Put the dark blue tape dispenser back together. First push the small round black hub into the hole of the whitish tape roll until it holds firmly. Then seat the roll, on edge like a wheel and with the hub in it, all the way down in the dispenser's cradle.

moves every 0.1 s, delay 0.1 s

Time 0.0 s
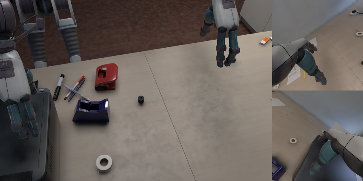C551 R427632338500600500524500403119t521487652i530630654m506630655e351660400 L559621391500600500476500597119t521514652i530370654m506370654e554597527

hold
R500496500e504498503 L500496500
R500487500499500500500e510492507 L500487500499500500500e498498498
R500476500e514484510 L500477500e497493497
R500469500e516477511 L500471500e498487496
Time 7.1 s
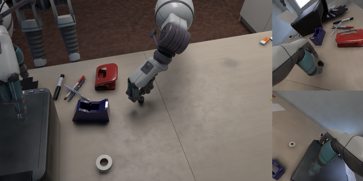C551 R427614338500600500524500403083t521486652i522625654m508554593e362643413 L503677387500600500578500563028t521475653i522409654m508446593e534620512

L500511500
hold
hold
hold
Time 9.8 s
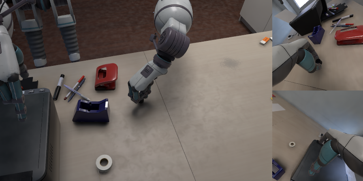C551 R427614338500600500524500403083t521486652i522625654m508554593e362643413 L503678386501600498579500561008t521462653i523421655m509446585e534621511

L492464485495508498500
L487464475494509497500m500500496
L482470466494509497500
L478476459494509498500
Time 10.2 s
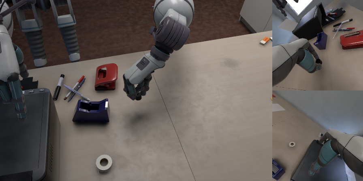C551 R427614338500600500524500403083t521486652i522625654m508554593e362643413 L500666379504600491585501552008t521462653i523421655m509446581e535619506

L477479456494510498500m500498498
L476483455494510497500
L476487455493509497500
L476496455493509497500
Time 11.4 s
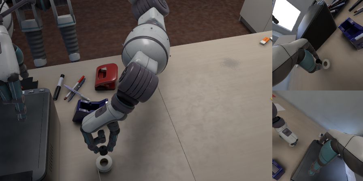C551 R427614338500600500524500403083t521486652i522625654m508554593e362643413 L472669325505594465599500516009t521462653i523421655m509444578e511628453

L499520498
L500511501
L500505501
hold
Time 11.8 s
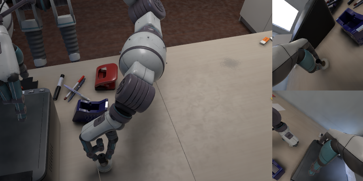C551 R427614338500600500524500403083t521486652i522625654m508554593e362643413 L471674324506593464599500515009t521462653i523421655m509444578e509629453

hold
hold
L502502500502500501500
L502503499504501502500
L503504498505501503500
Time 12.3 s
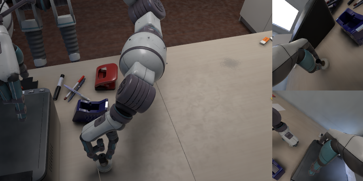C551 R427614338500600500524500403083t521486652i522625654m508554593e362643413 L472675324505594466599500515009t521462653i523421655m509444578e509629453

L503505497505501503500
L502508498504500502500
L500509499503500501500
L500507501503500501500
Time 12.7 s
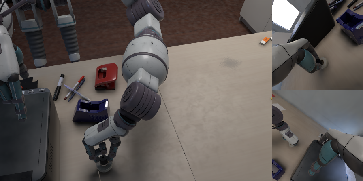C551 R427614338500600500524500403083t521486652i522625654m508554593e362643413 L473677324501596472599503514009t521462653i523421655m509444578e508628449

L501502501
L501501502502500500500
L500501503503500500500
L500501502
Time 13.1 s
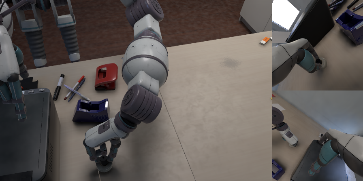C551 R427614338500600500524500403083t521486652i522625654m508554593e362643413 L473679325501597475599503514009t521462653i523421655m509444578e507628448

L500501502502500501500
L500501501504500501500
L500500500505500501500
L500500499505500500500
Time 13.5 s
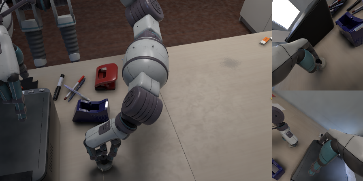C551 R427614338500600500524500403083t521486652i522625654m508554593e362643413 L473679325500598479599503514009t521462653i523421655m509444578e507627447

L500501500505500500500
L499500498505500501500
L500500498505500501500
L500501499505500501500
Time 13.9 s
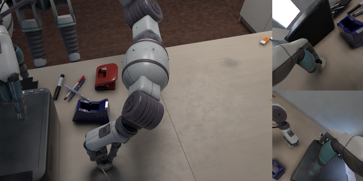C551 R427614338500600500524500403083t521486652i522625654m508554593e362643413 L472679325498599487599503515009t521462653i523421655m509444578e505625442

L501501499505499501500
L500501498505499501500
L500501499505500500500
L500501499505500500500
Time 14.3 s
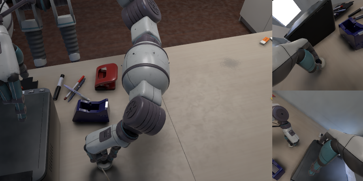C551 R427614338500600500524500403083t521486652i522625654m508554593e362643413 L473680325497600494599504516009t521462653i523421655m509444578e503623438

L500501499505500500500
hold
hold
R500500500
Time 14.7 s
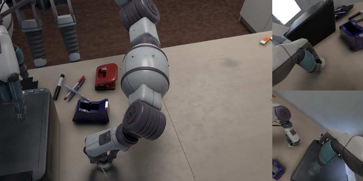C551 R427614338500600500524500403083t521486652i522625654m508554593e362643413 L472680325497600498599503516009t521462653i523421655m509444578e502622436

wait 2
L500501500t503490498
hold
L500501500500500501500t502495499i501505499
Lt500499500i500501500
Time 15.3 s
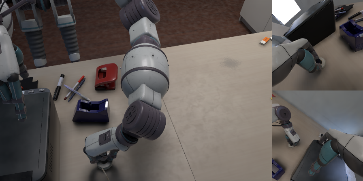C551 R427614338500600500524500403083t521486652i522625654m508554593e362643413 L472680325497600498599503516009t522462653i523421655m509444578e502622436

Lt499501500i500499500
hold
Lt500501500
Lt500502500i500499500
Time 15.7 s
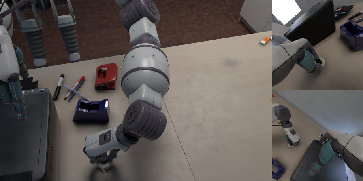C551 R427614338500600500524500403083t521486652i522625654m508554593e362643413 L472680325497600498599503516011t521463653i523419655m509444578e502622436

Lt499506500i499496500
Lt500511500i499491500m500501506
Lt500515500i499490500m500502509
Lt500510500i499493500m500501510
